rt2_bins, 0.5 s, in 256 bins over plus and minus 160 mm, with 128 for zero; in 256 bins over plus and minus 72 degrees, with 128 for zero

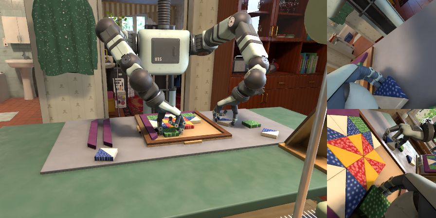R 569 -49 26, 0 1 -100, -10 99 1, 46, tips 12 10 105, 20 68 105, 5 69 105, -8 36 47. L 475 192 21, 0 0 -100, 78 63 0, 52, tips 13 -7 104, 19 -71 105, 5 -72 105, -8 -34 55. Base. Camera 1228 -172 297, -95 14 -28, 14 99 1

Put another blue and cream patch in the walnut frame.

0 128 128 128 128 128 128 57 128 119 128 128 135 128 128 136 128 128 126 132 128 128 128 128 128 128 158 129 116 127 128 134 127 128 134 127 128 128 125 128 128 128
